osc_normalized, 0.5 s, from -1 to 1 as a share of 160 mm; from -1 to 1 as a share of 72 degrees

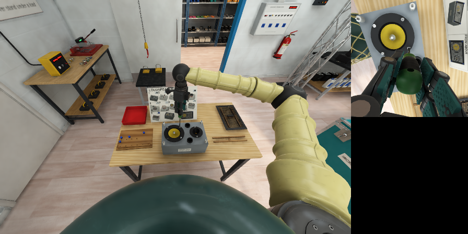R 642 -82 321, -1 -1 -100, 86 -50 0, 31. Base. Head -5 48. Camera 129 -8 824, 67 -6 -74, -9 -100 0

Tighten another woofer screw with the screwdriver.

[-0.009, 0.003, 0.000, 0.005, 0.004, 0.776, 1.00, 0.000, 0.000, 0.000, 0.000, 0.000]
